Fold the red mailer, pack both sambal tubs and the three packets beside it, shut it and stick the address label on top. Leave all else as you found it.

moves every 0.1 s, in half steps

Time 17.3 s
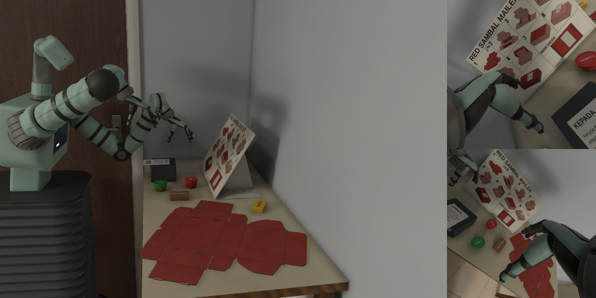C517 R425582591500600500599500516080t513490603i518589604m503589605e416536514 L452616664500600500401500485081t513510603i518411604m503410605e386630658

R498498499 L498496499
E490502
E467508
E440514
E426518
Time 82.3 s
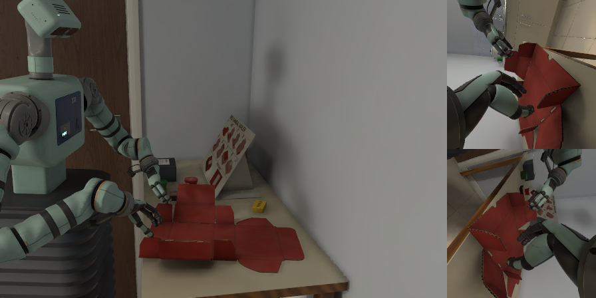C517 R455632483563578502511488599038t513513604i518564605m503564605e376610412 L456633538562579501484511598029t513481604i518440605m504439605e398611624

R480550506498502472500t500502500m500499500 L470540520502500468500t500502501i500499501m500500501
R512540500t500508499i500493499m500497500 L506532506502500486500t500496500i500502500m500501500
R526530498t500504500i500496500m500496500 L524526500t500501501i500499501
R524522498t500505500i500496500m500496500 L524522498t500496500i500504500m500505500
R512510498t500503500i500497500m500495500 L514510500t500496500i500504500
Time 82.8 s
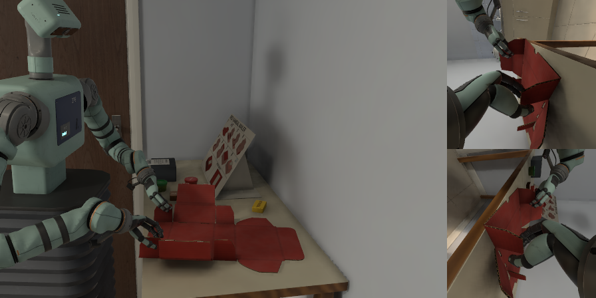C517 R458641483569572501511488599027t513519604i518558605m504560605e368613416 L458641539569572502486512598024t513479605i518442605m504442605e388613624

R502500500t500504500i500496500m500495500 Lt500495500i500505500m500505500
Ri500496500m500496500 Lt500496500i500505500m500505500
Rt500503500i500496500m500495500 L496498500t500496500i500504500m500505500
Rt500504500i500496500m500495500 Lt500496500i500505500m500505500
Ri500496500 L500498500t500496500i500505500m500505500
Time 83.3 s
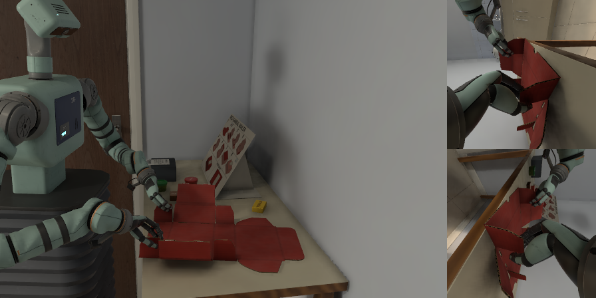C517 R458641483569572501511488599016t513524604i517552605m504552605e369613416 L458641539570572502486512598011t513472605i518449605m504449605e388613624

Rt500504500i500496500m500495500 Lt500496500i500505500m500505500
Rt499504500i500496500m500495500 Lt500496500i500505500m500505500
Rt499504500i500496500m500495500 Lt500495500i500505500m500505500
Rt500504500i500496500m500495500 Lt500495500i500505500m500505500
Rt500504500i500495500m500495500 Lt500494498i500504498m500502499
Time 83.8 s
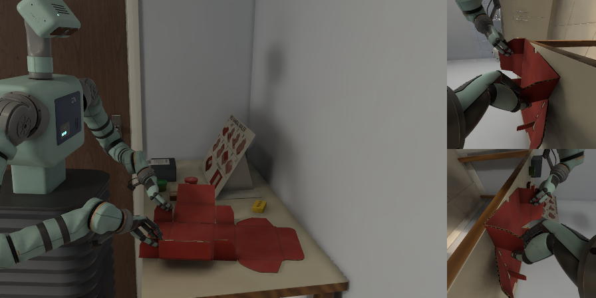C517 R458641483569572501511488599004t513529604i517547605m504546605e369613416 L458641539570572502486512598001t513469605i518456606m503454606e388613624

Rt500504500i500495500m500495500 Lt502481491i499511494m500506496
Rt500504500i500496500 Lt504470483i498517489m501510493
Rt501511496i500494497m500497498 Lt505469481i498519489m501511493
Rt503523489i499487493m500493495 Lt505470483m501512494
R500498500500500502500t505532481i498481488m501489492 L500496500500500502500
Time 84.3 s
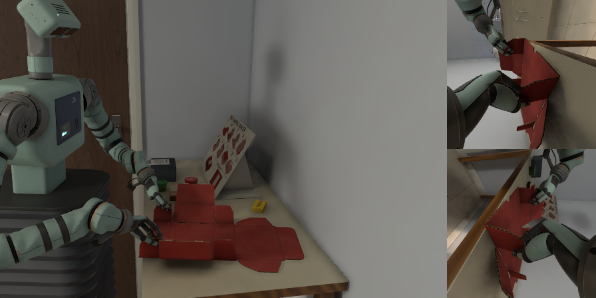C517 R458641483569572501511488599000t512532604i517542604m503544605e369613416 L458641539569572502486512598000t513466604i518457604m507455605e388613624

R508496502500500518500t505530483i498482489 L508496500498500520500
R518496502502500540500t505530483i499481489m502488493e574492488 L518496500500500540500m496511494
R530494502502500554500i498482490m503489494e606480484 L528494498500500554500
R536494502500500562500i498483490e624468484 L536494498500500562500
R542500502500500560500e624464494 L542498498500500560500
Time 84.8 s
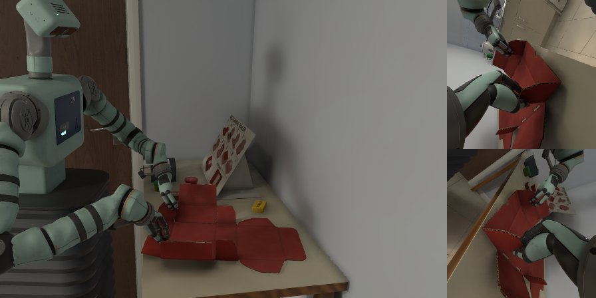C517 R463641484539592501515493599000t512533604i518541604m504543604e390609414 L462641539539592501482506598000t510466604i517458604m501455604e408604625

R546506502500500554500e612466506 L546504498500500554500t508469482i499517491
R544514502500500542500e588478518 L546514498500500542500
R540524502500500530500e562490526 L542524496500500530500
R532532502500500516500 L534532498500500516500
R522534502500500506500 L524536502
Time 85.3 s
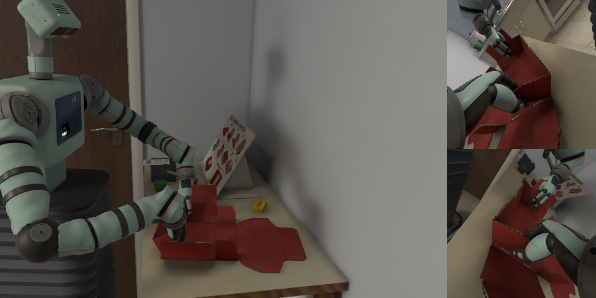C517 R474646485505600500516499599000t511533603i518541604m504544605e411604418 L473646538505600500482501598000t510466603i517458604m501454605e424596619

R512526502 L512528502
R504516500t507530483m500487492 L504516502
R500508500
L498506500t510470482m504513492
L498506500500500500500
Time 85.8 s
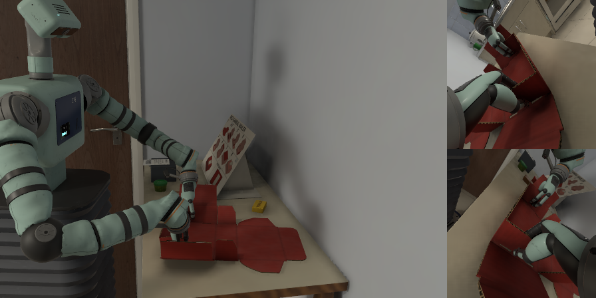C517 R475648485505600500516499599000t511533603i518541604m504544605e412605420 L475648539505600500482501598000t510466603i517458604m500454605e424597617

hold
hold
Rt506525488i498486493m500489494 Lt508475488i500514493m504511494
Rt502510497i499495498m500496498 Lt503490497i500505498m502504498
Rt500499500i500501500m500501500 Lt500501500i500499500m499500500
Rt500499500i500501500m500501500 Lt500501500m498499500
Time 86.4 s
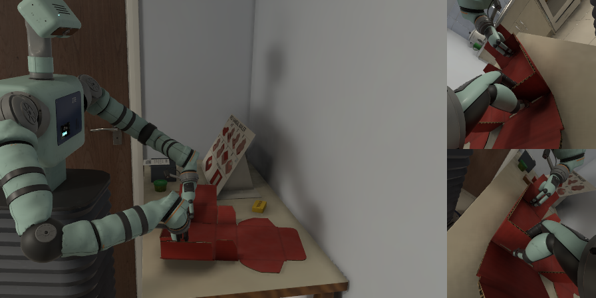C517 R475649485505600500516499599000t511532604i518542604m505545606e412605420 L475648539505600500482501598000t510467604i517458604m502454606e424597617

Rt500499500i500502500m500502500 Lt500501500i500498500m499498500
Rt500498500i500502500m500502500 Lt501501500i500498500m499497500
Rt501495500i500506500m500506500 Lt501504500i500494500m498494500
Rt501490500i500513501m500512500 Lt502510501i500488501m500489500
Rt501487501i500517501m499515500 Lt502514501i501484501m501487500
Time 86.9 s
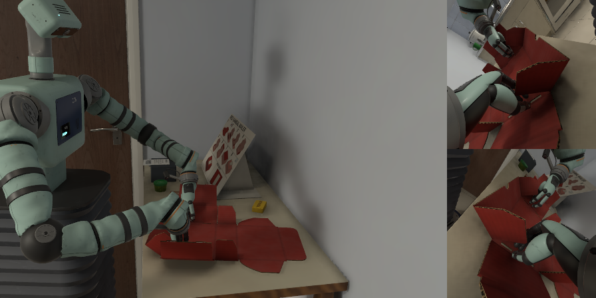C517 R475649485505600500516499599010t511526604i518548604m505551605e412605420 L475649539505600500482501598010t510472604i517451604m500448606e424597617

Li501487501
Rt501493500i500508500 Lt501508500i501492500m502494500
Rt501495500 Lt501506500m502497500
Rt501496500 L498498500i500498500m502499500
Rt501496500i500501500 Lt501504500
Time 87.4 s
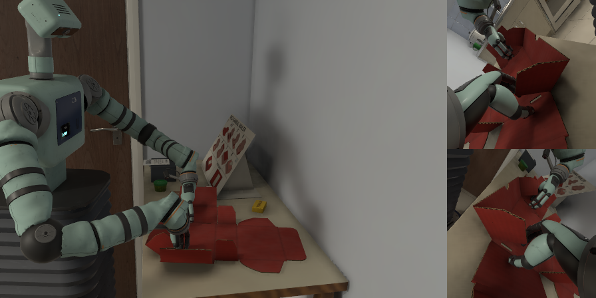C517 R475649485505600500516499599032t513517604i518562605m504562606e412605420 L475649538505600500482501598033t512483605i518438605m503437606e424597617

R498496500t501496500i500502500m500502499 L500494500t501504500
R500470500t501490500i500507500m500507500 L510466504
R504444504500502500500t500485500i500511501m500511500 L522436506t500501500
R510444526496506504500t500491500i500510500 L540430504500500502500t500498500
R518460550492508508500t499496500 L558438504500500504500
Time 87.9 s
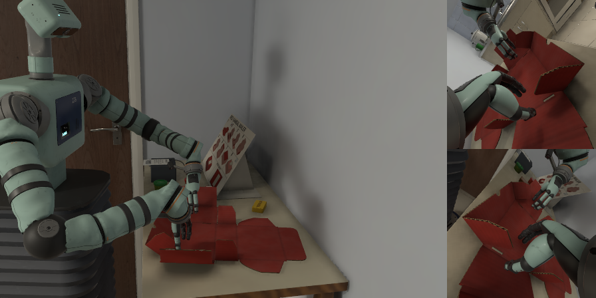C517 R477641487504600499518501598055t513504604i518572606m504571605e416601420 L480639539505600500482500598036t513486604i518437605m503437606e429591618

R522482564490510510500 L574452502500500506500
R520502566490510508500t500501500 L584464500500500506500
R512524562490508506500t500501500 L584484500500500504500
R504538554492508502500 L576504500t500498500i500502500m500502500
R500542532496504500500 L546524500t500495499m500502499
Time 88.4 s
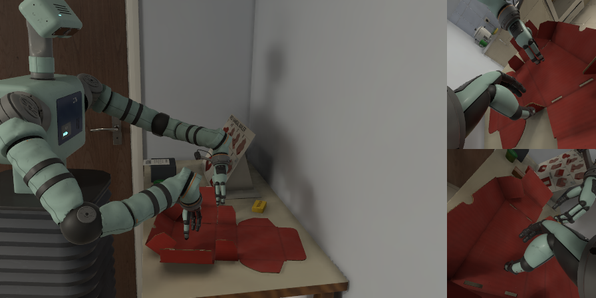C517 R481644503496599489526511596056t513505604i518574605m504573605e427601433 L502633540499600500482500598034t513484605i518438605m503438606e441584604

R496540512e490522526 L514538498500500498500t500498500m500502500
R496532502 L498538498t499496500i500505500m500505500
R498520500 L494528500t500497500i500503500m500501500
R498510500 L496514500t501484496i500510497m500505498
L498504500t500498500i500501500m500502500
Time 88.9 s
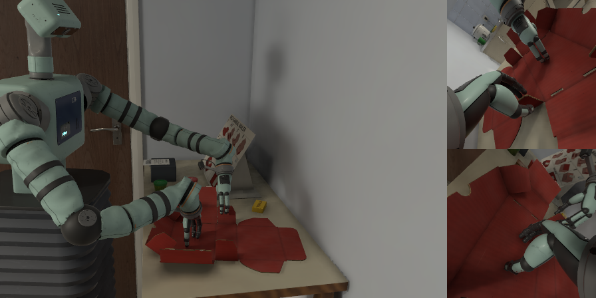C517 R481651505497599490526511596055t513505604i518573605m504572605e426605437 L504641540500600500482500598025t513479604i518442605m503441605e440587600

Lt500492498i500506499m500504499
Rm500502500 Lt499505502i500497502m500500501
Ri500501501m500503501 Lt499500501i500502500m500504500
Li500503501
Rm500504501 Lt500497500m500504500
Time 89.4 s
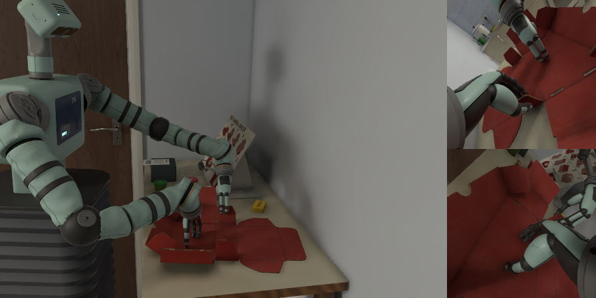C517 R481651505497599490526510596055t513505604i518573605m504572605e425605437 L504641540500600500482500598015t513474604i518447605m503446605e440587600

Lt500496500i500504500m500504500
Lt500496500i500506500m500504500
Lt500497500i500506500m500504500
Lt500497500i500505500m500505500
Rm500504500 Lt500496500i500506499m500504500
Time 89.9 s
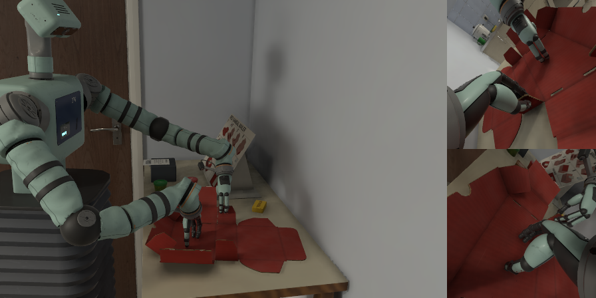C517 R481651505497600491526510596055t513505604i518573606m504573605e425605437 L504641540500600500482500598003t513469604i518455606m503453605e440587600

Ri499502500 Lm500505500
Lt500497499m500501499
Rm499503501 L492496502500500490500t502484493i499510495m500505497
L480494502500500478500t504472486i498517491m501508495
L470494500500500470500t505469482i498520488m501511494
